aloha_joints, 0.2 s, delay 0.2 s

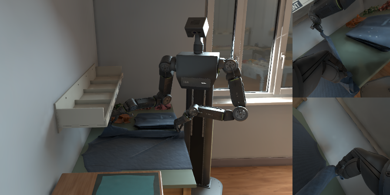R joints -25 6 41 113 -11 -40 23, 294 -568 133, 13 -44 -89, 64 -64 41, 0, tips 13 30 105, 18 42 105, 4 43 107, -10 40 103, -23 40 92. L joints 19 21 -91 116 19 -54 18, 140 -109 78, -20 -8 -98, -22 98 -3, 0, tips 13 -29 104, 18 -38 104, 3 -39 106, -10 -39 103, -23 -40 92. Torso joints 830. Base. Camera 1798 249 867, -90 -32 -31, -33 94 -2
[0.334, 0.373, -1.583, 2.028, 0.333, -0.941, 0.321, 0.00, 0.013, -0.029, 0.104, 0.018, -0.038, 0.104, 0.003, -0.039, 0.106, -0.010, -0.039, 0.103, -0.023, -0.040, 0.092, -0.438, 0.112, 0.712, 1.971, -0.187, -0.705, 0.399, 0.00, 0.013, 0.030, 0.105, 0.018, 0.042, 0.105, 0.004, 0.043, 0.107, -0.010, 0.040, 0.103, -0.023, 0.040, 0.092, 0.830, 0.000, 0.000, 0.000]

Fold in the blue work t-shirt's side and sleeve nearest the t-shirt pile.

[0.415, 0.418, -1.556, 2.002, 0.503, -0.868, 0.268, 0.00, 0.017, -0.061, 0.087, 0.014, -0.020, 0.094, 0.004, -0.028, 0.100, -0.010, -0.039, 0.103, -0.023, -0.040, 0.092, -0.332, 0.180, 0.543, 1.913, -0.383, -0.802, 0.533, 0.00, 0.018, 0.066, 0.084, 0.015, 0.023, 0.095, 0.004, 0.029, 0.099, -0.010, 0.039, 0.102, -0.023, 0.040, 0.092, 0.830, 0.000, 0.000, 0.000]
